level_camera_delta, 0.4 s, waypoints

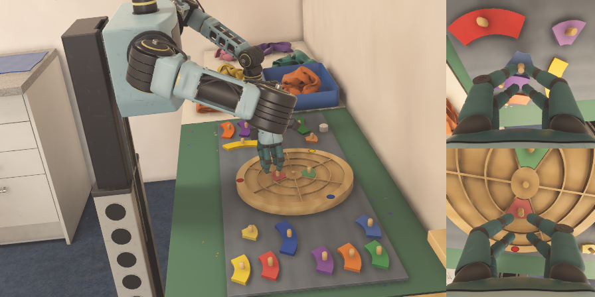R 65 733 1320, 0 100 0, 19 0 -98, 19, tips 19 -18 131, 19 17 131, -19 18 131, -19 -18 131. L 41 738 1679, 0 100 0, -10 0 -100, 9, tips 19 13 131, 19 -12 131, -19 -10 131, -19 10 130. Base. Camera 812, -5 45 89, 99 10 0

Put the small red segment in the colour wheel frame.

R500496500500500500501t500500500i500500500m500500500r500500500 L500500500500500500491t500498500i500503499m500501500r500500500 B500500500
